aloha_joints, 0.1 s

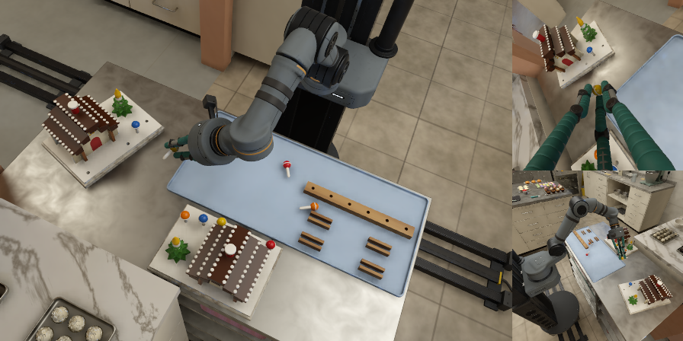R joints -18 23 32 89 -71 83 -91, 577 -186 130, -10 -68 -73, -99 12 3, 23. Torso joints 654. Base. Camera 1061 177 1008, -50 -16 -85, -43 90 8
[-0.315, 0.398, 0.561, 1.554, -1.235, 1.456, -1.594, 0.18, 0.654, 0.000, 0.000, 0.000]

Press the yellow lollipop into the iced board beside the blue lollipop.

[-0.310, 0.393, 0.563, 1.608, -1.304, 1.424, -1.656, 0.10, 0.654, 0.000, 0.000, 0.000]
